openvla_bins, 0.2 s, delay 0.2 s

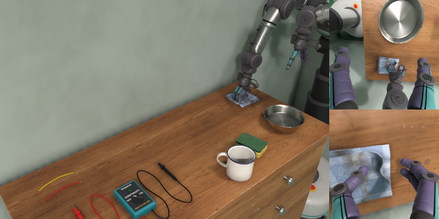R 316 -47 1414, -14 88 46, -80 17 -57, 42, tips 0 -27 96, 8 26 97, -8 26 97. L 475 -166 1232, 0 83 55, -79 34 -51, 83, tips 0 50 96, 8 -50 97, -8 -50 97. Camera 1559, 0 -83 -56

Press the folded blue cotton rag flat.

122 131 124 128 128 128 129 128 128 128 128 128 128 128 128 128 128 128 128 128 128 128 255 128 128 128 128 128 128 128 128 128
